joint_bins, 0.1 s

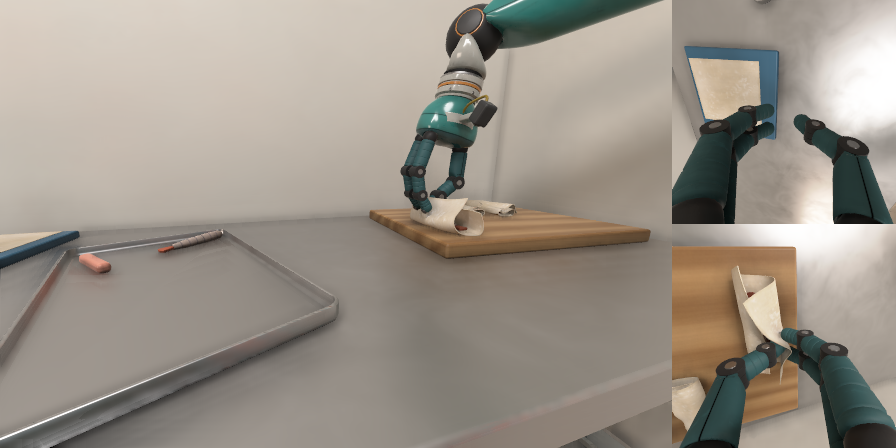R joints 124 87 -97 100 116 -72 -51, 523 -284 908, 2 23 -97, 9 97 23, 0, tips 0 -6 145, 12 5 148, -12 6 146. L joints 116 92 -79 113 97 -81 48, 507 308 935, 19 0 -98, -98 1 -19, 21, tips 0 20 145, 12 -19 146, -12 -18 147. Torso joints 381. Base. Head -18 12. Camera 184 -29 958, 93 -30 -21, -31 -95 0

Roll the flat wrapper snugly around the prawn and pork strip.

128 128 128 128 128 127 128 0 128 128 128 128 128 128 128 128 128 128 128 128 128 128 128 128 44 128 128 128 128 128 128 128 128 128 128 128 128 128 128 128
